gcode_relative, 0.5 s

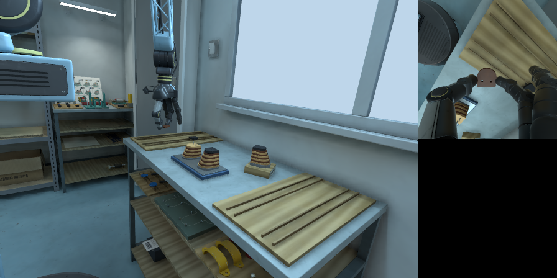R 540 269 112, 1 1 -100, 82 58 1, 38, tips 0 -33 176, 30 96 176, 0 28 178, -30 96 176. Base. Camera 134 -631 307, 57 78 -25, 81 -58 7

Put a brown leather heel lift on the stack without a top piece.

G91 G1 X11.3 Y-62.8 Z5.6 A0.2 B0.4 C19.4 S23.3
